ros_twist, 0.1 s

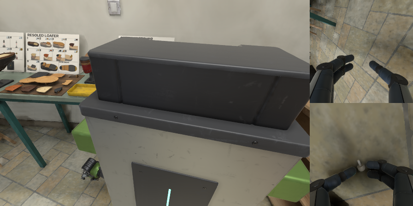R 520 -187 3, 1 0 -100, -93 36 -1, 21, tips 0 -20 130, 12 18 131, -12 19 130. L 153 583 212, 3 62 -79, 23 -77 -60, 36, tips 0 27 145, 12 -25 146, -12 -26 146. Base. Camera -297 1 1265, 81 19 -56, 24 -97 2

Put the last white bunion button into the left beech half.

right_twist: {linear: {x: 0.000, y: 0.000, z: 0.000}, angular: {x: 0.00, y: 0.00, z: 0.00}}
right_gripper: {position: 0.021}
right_thumb: {thumb_x: 0.000, thumb_y: 0.000, thumb_z: 0.000}
right_index: {index_x: 0.000, index_y: 0.000, index_z: 0.000}
right_middle: {middle_x: 0.000, middle_y: 0.000, middle_z: 0.000}
left_twist: {linear: {x: 0.000, y: 0.000, z: 0.000}, angular: {x: 0.00, y: 0.00, z: 0.00}}
left_gripper: {position: 0.036}
left_thumb: {thumb_x: 0.000, thumb_y: 0.000, thumb_z: 0.000}
left_index: {index_x: 0.000, index_y: 0.000, index_z: 0.000}
left_middle: {middle_x: 0.000, middle_y: 0.000, middle_z: 0.000}
cmd_vel: {linear: {x: 0.000, y: 0.000}, angular: {z: 0.00}}
